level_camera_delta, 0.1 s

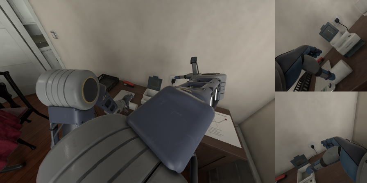R 244 254 417, -37 45 81, 92 10 37, 81, tips 13 -10 103, 18 89 104, 3 89 105, -11 90 102. L -56 539 497, 21 87 45, -36 50 -79, 77, tips 13 6 104, 18 -84 105, 3 -84 105, -10 -85 102. Camera 680, 0 65 76, 100 0 0

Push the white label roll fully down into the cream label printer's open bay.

R500500500500500500500 L500501500500500500499t500500500i500500500m500500500r500500500
